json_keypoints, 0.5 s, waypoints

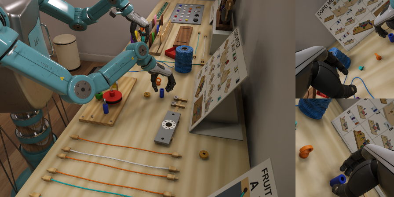R 591 -41 43, 0 0 -100, 100 0 0, 33, tips 15 22 125, 21 71 125, 4 71 126. L 536 180 175, 0 0 -100, -95 30 0, 17, tips 15 -25 124, 15 -69 126, 7 -44 74. Base. Camera 376 -909 643, 14 79 -59, 98 -18 -1
{"right": {"points": [590.8, -41.1, 162.5, 564.7, -40.9, 42.4, 618.0, -40.6, 42.7], "thumb": [15.4, 22.4, 124.6], "index": [21.0, 70.5, 125.2], "middle": [4.3, 70.9, 125.7]}, "left": {"points": [536.3, 180.8, 294.6, 518.7, 185.8, 174.6, 553.9, 174.8, 174.6], "thumb": [15.2, -24.5, 124.3], "index": [15.2, -68.9, 125.8], "middle": [6.5, -43.8, 73.9]}, "base": [0.0, 0.0, 0.000]}

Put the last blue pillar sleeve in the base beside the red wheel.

{"right": {"points": [590.7, -41.6, 155.7, 564.6, -41.5, 35.6, 618.0, -41.2, 35.8], "thumb": [14.6, 23.1, 124.6], "index": [21.0, 70.6, 125.2], "middle": [4.3, 71.0, 125.6]}, "left": {"points": [536.3, 180.8, 294.6, 518.9, 185.7, 174.6, 553.6, 174.9, 174.6], "thumb": [15.5, -25.1, 124.3], "index": [15.1, -68.7, 125.7], "middle": [6.5, -43.9, 74.1]}}
